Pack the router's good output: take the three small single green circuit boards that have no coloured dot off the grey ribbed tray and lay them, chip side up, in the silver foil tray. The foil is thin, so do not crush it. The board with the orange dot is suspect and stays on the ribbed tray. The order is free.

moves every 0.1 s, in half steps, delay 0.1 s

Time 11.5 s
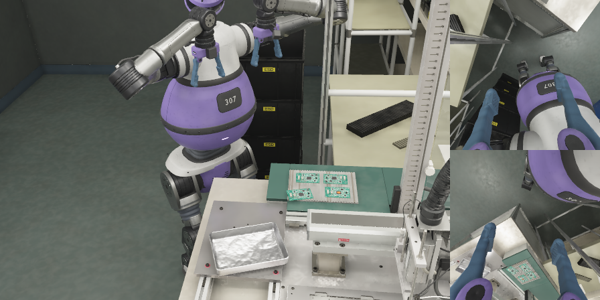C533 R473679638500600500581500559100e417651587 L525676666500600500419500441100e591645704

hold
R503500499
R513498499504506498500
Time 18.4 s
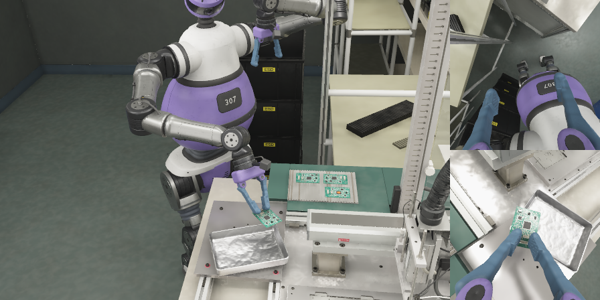C533 R510728518528581448412500453014e423681583 L525676666500600500419500441100e591645704

R467502463500536500500e519492501
R467506463499532502500e518492502
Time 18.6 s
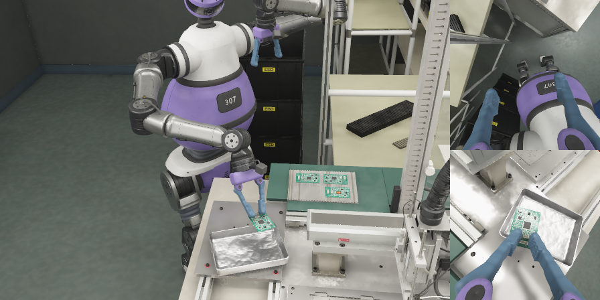C533 R506727514520581445406500466014e425680583 L525676666500600500419500441100e591645704

R469512464499522502500
R471518468500512500500
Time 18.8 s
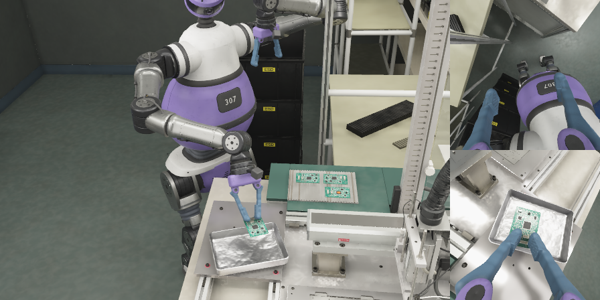C533 R503728510513581443402500478014e427679583 L525676666500600500419500441100e591645704

R482520480
R491520492500502500500
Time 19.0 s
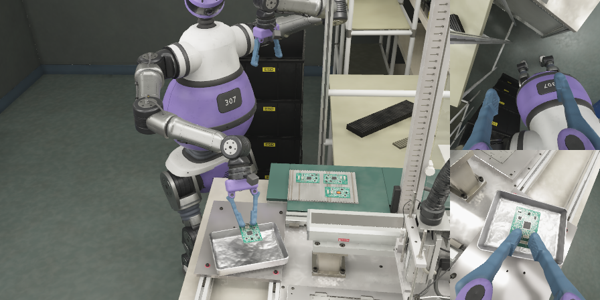C533 R499730506510581442401500483014e428680584 L525676666500600500419500441100e591645704

R498512496
hold
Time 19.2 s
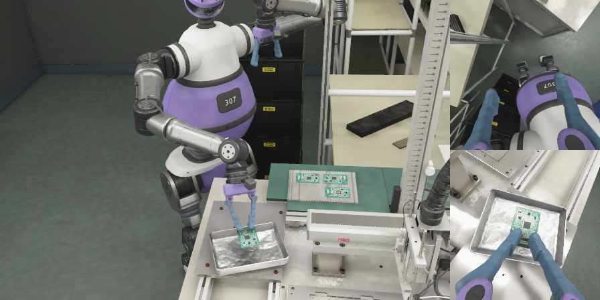C533 R498732505510581442401500484014e428681584 L525676666500600500419500441100e591645704

hold
hold
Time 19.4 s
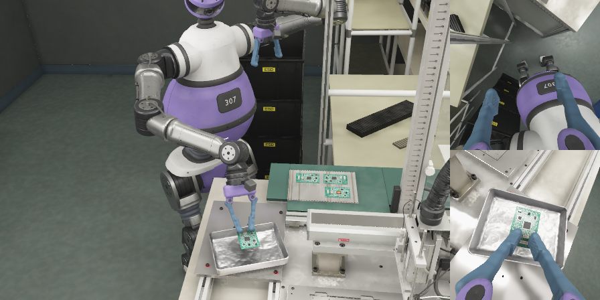C533 R498733505509581442401500484014e428682584 L525676666500600500419500441100e591645704

R499508494
R498520489
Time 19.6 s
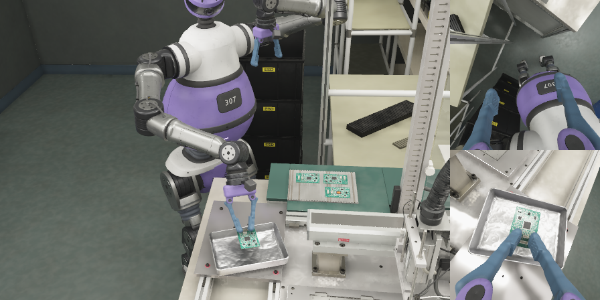C533 R498733504509581442401500484014e429682584 L525676666500600500419500441100e591645704

R498532492500498500500
R498536496
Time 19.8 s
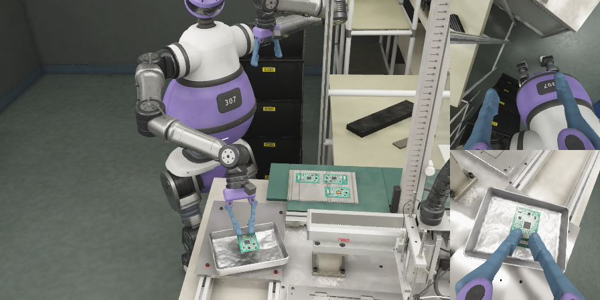C533 R498737503510581442401500483014e429684584 L525676666500600500419500441100e591645704

R498534499
R501528498
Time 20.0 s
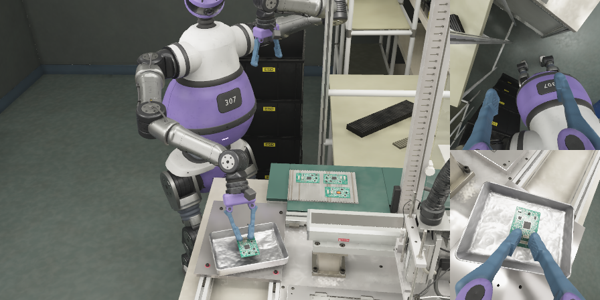C533 R498740503510581442401500483014e429685584 L525676666500600500419500441100e591645704

R500522500
R500514500
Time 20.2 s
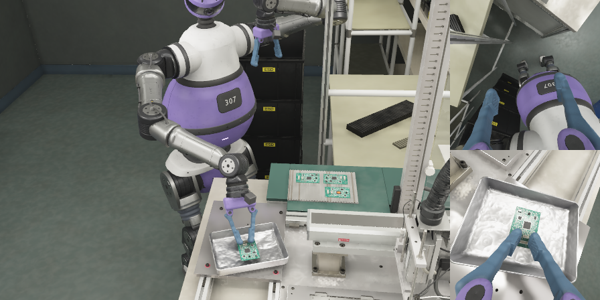C533 R498743503510581442401500483014e430686584 L525676666500600500419500441100e591645704

hold
hold
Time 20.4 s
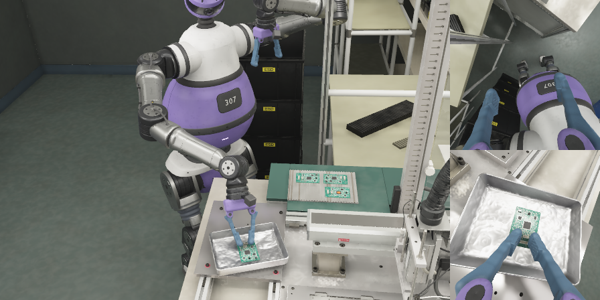C533 R498744503510581442401500483014e430687584 L525676666500600500419500441100e591645704

hold
R500500500500500500514
R500500500500500500508
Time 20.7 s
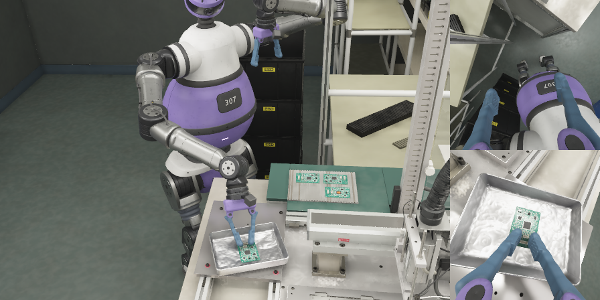C533 R498744503510581442401500483014e430687584 L525676666500600500419500441100e591645704

hold
hold
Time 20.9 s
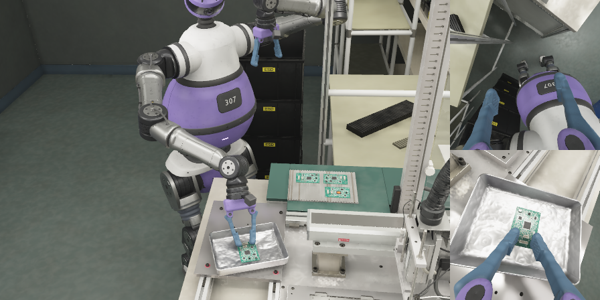C533 R498744503510581442401500483022e430687584 L525676666500600500419500441100e591645704

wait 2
R500484500
R500466500
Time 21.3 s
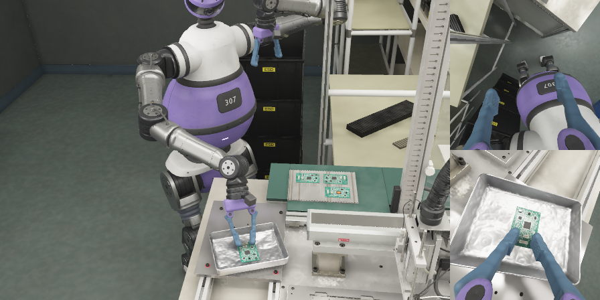C533 R498744503510581442401500483022e430687584 L525676666500600500419500441100e591645704

R504442505500498500500
R510432514500494500500
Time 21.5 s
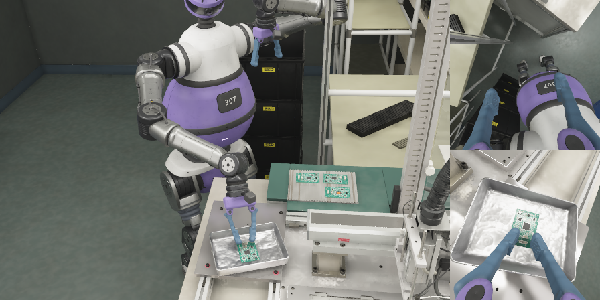C533 R498739503510581442401500483022e429684584 L525676666500600500419500441100e591645704

R523442533500482500500
R537466552500470500500
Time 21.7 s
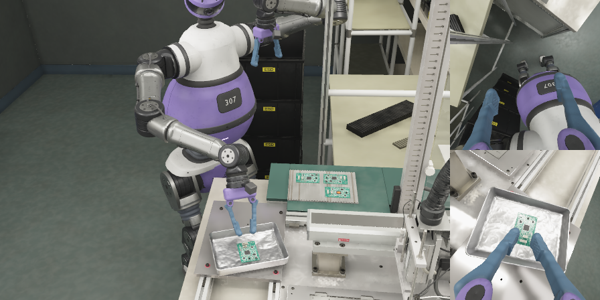C533 R499732505511581442402500481022e428682584 L525676666500600500419500441100e591645704

R543484561500466500500
R545494562502464501503
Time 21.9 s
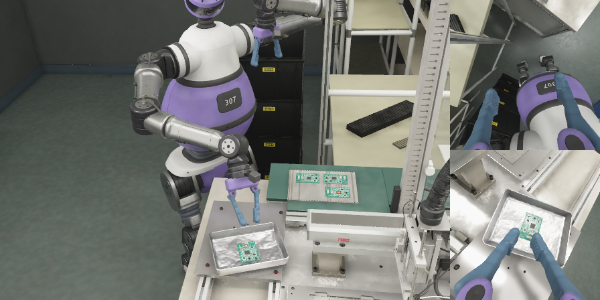C533 R503728510518581444405500470022e425680583 L525676666500600500419500441100e591645704

R546500563502462501500
R545502565500462500500
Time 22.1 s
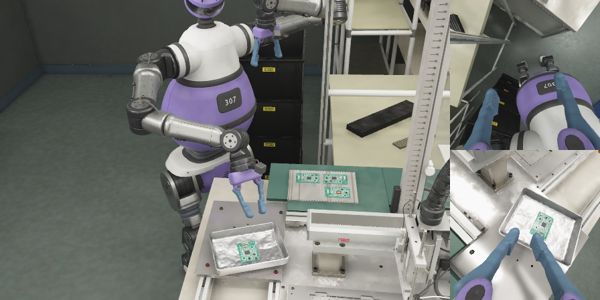C533 R508727517525581447410500457025e423680583 L525676666500600500419500441100e591645704

R545500565501464498500
R545500565501464498500e498494499
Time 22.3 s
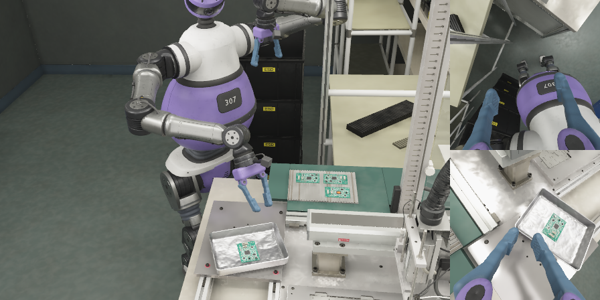C533 R514728526534581452419499442025e421681583 L525676666500600500419500441100e591645704

R545500565500462500500e500496500
R545500565502462501500
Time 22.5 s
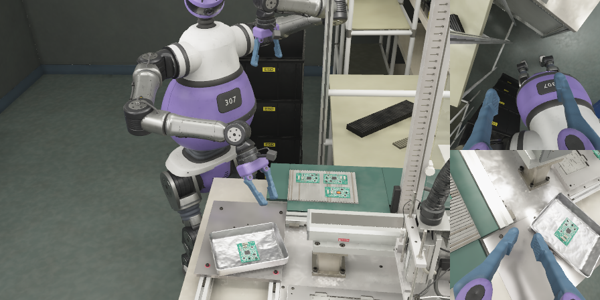C533 R519727533540581457428500431025e421680583 L525676666500600500419500441100e591645704

R545502565503464499500
R543502564501464498500
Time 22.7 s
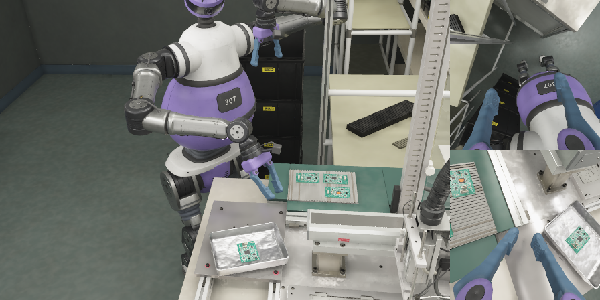C533 R523727539545581462436500424025e422681583 L525676666500600500419500441100e591645704

R545500565500462500500
R545498565500462500500
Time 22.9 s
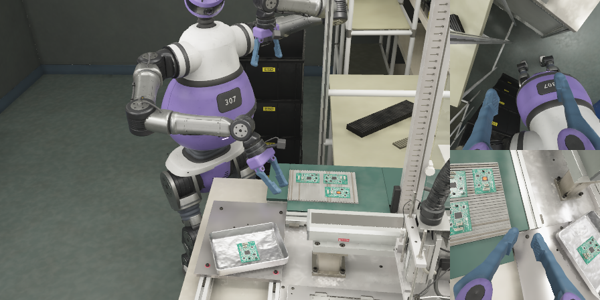C533 R528728546550581469447500415025e423681583 L525676666500600500419500441100e591645704

R544500567500464500500
R544502567500464500500
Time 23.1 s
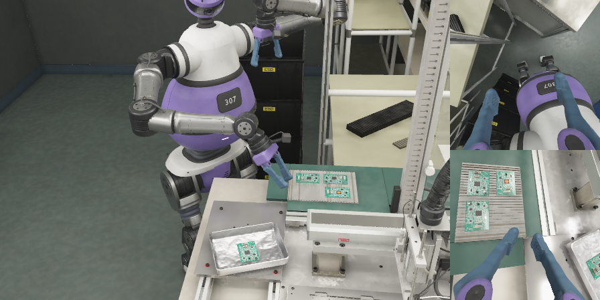C533 R533727553554581476459500409025e425682583 L525676666500600500419500441100e591645704

R544504567500466500500
R542506563501472498500
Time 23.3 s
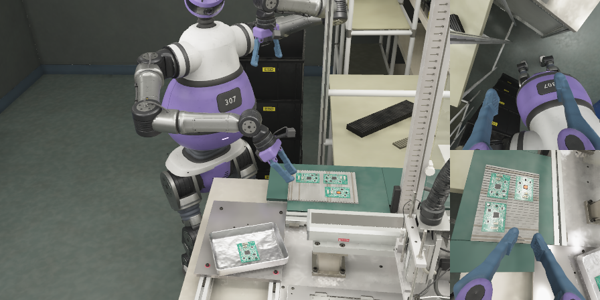C533 R538728561556581483472499404025e428683584 L525676666500600500419500441100e591645704

R536514554501482498500
R528522541
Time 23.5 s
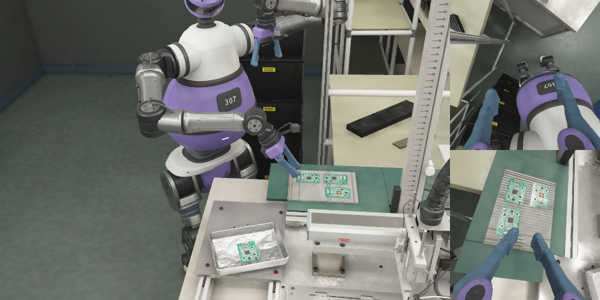C533 R543728568558581490483500401025e431684584 L525676666500600500419500441100e591645704

R514526522
R504522508
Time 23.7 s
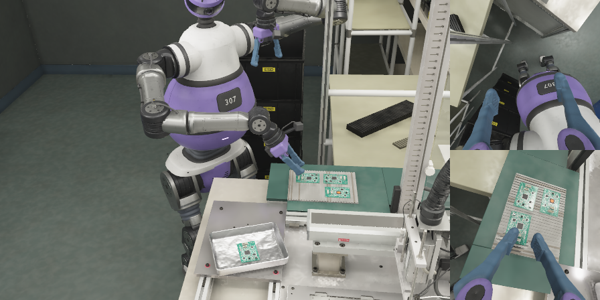C533 R546731572558581492486500401025e434685585 L525676666500600500419500441100e591645704

R500512500
R500504500
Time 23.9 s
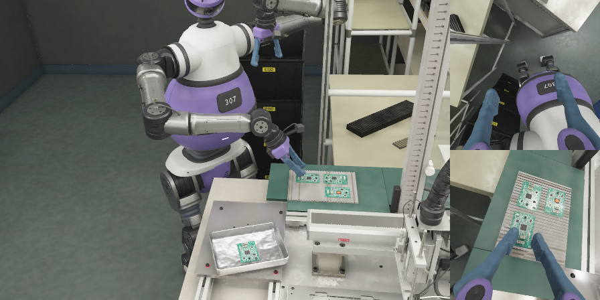C533 R546733573558581492486500401025e434686585 L525676666500600500419500441100e591645704

hold
hold
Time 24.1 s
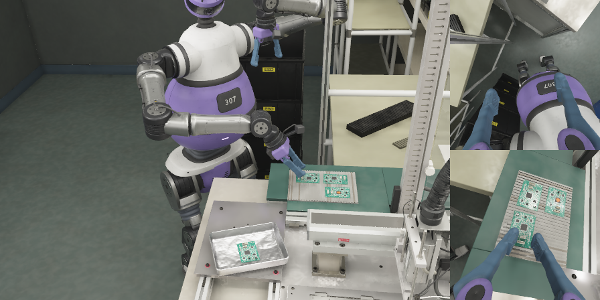C533 R547734573559581492486500401025e434687585 L525676666500600500419500441100e591645704

R501510503e503496499
R501520506500498500500
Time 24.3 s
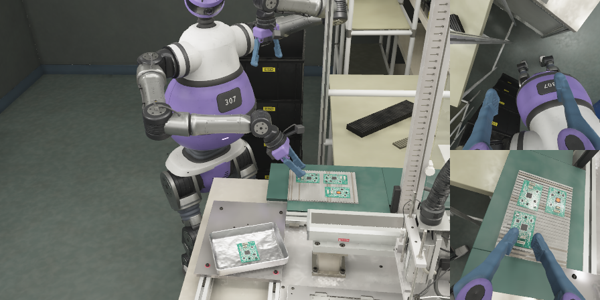C533 R547735574559581492486500401025e434686585 L525676666500600500419500441100e591645704

R499526504
R500528500
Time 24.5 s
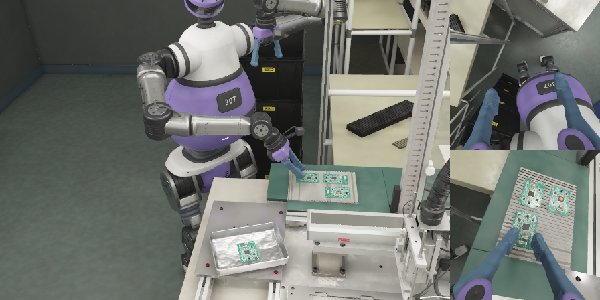C533 R547737574559581492487500401025e435687585 L525676666500600500419500441100e591645704

R500524500
R499518502
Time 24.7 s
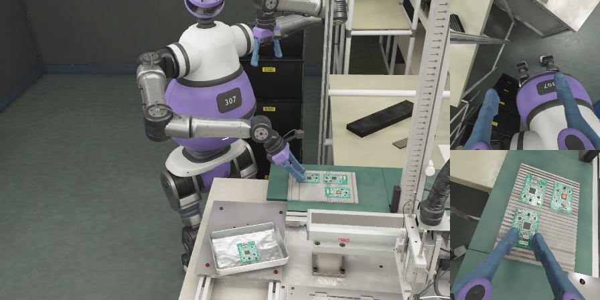C533 R547739574559580492487500401025e435688585 L525676666500600500419500441100e591645704

R499520502
hold
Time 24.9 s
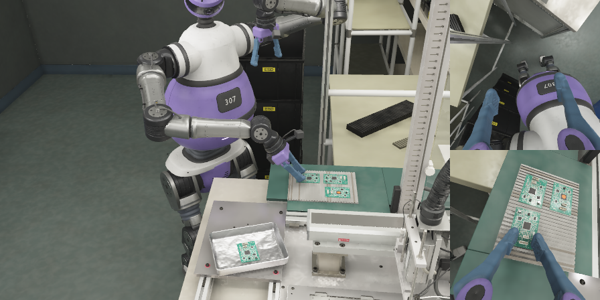C533 R547739574560580492487500401025e434688585 L525676667500600500419500441100e591645704

hold
R499518502502500504490
R499518502502500504490
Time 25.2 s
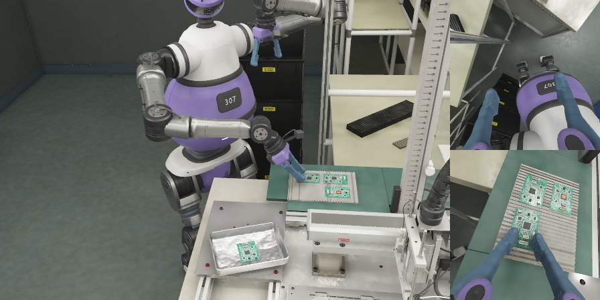C533 R547739574560580492487500401025e434688585 L525676667500600500419500441100e591645704

R499518502501500503490
R499520502501500503490
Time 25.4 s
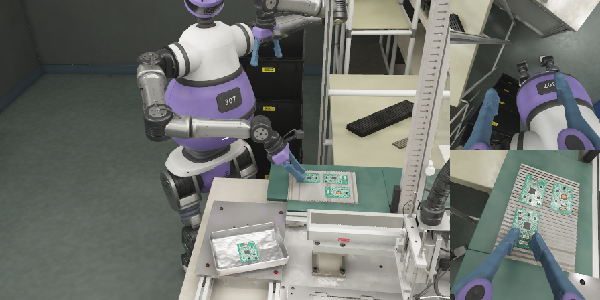C533 R547739574559580492487500401016e435688585 L525676667500600500419500441100e591645704

R499518502501500503494
hold
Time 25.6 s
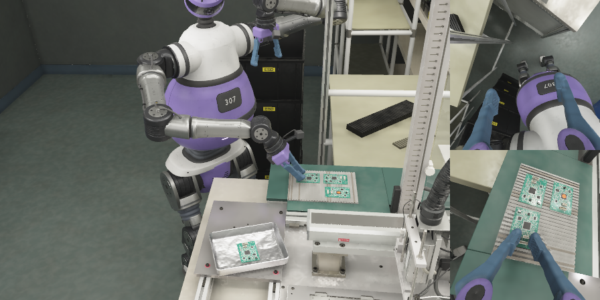C533 R547739574559580492487500401015e435688585 L525676667500600500419500441100e591645704

hold
R499518502502498501495
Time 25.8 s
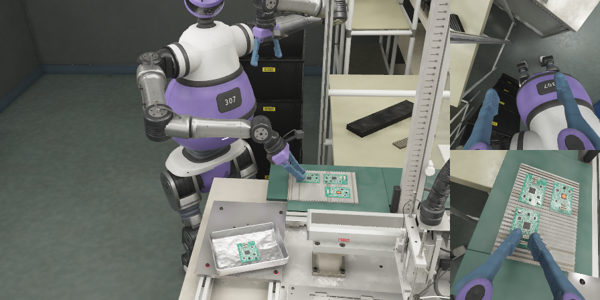C533 R547739574559580492487499401014e435688585 L525676667500600500419500441100e591645704

hold
hold
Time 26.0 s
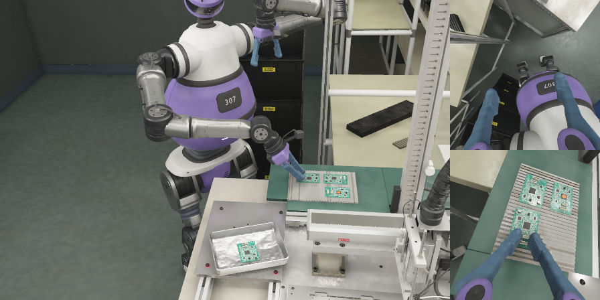C533 R547739574559580492487499401014e434688585 L525676667500600500419500441100e591645704

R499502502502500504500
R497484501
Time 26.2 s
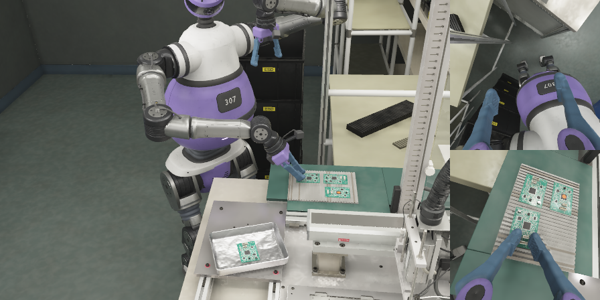C533 R547739574559581492487500401014e435688585 L525676666500600500419500441100e591645704

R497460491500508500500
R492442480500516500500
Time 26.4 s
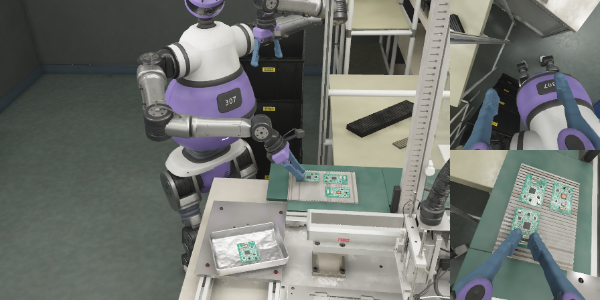C533 R546737574558581492487500401014e435688585 L525676666500600500419500441100e591645704

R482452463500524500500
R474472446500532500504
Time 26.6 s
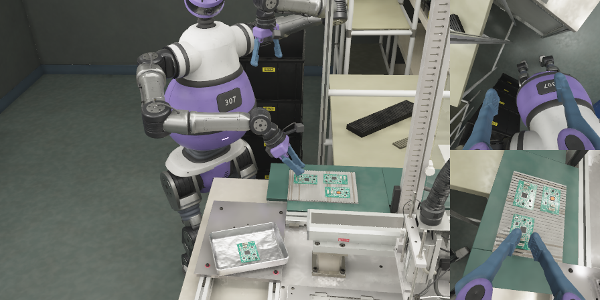C533 R545730571558581488479500402015e434685585 L525676666500600500419500441100e591645704

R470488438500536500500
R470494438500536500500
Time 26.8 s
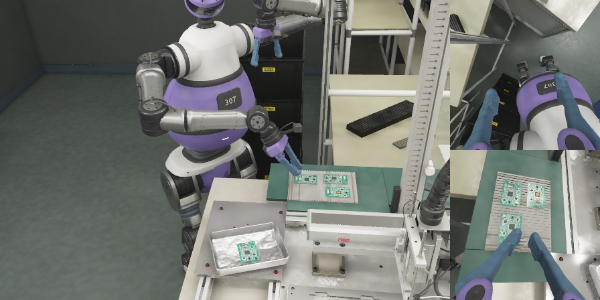C533 R541728563555581479463500407015e431682584 L525676666500600500419500441100e591645704

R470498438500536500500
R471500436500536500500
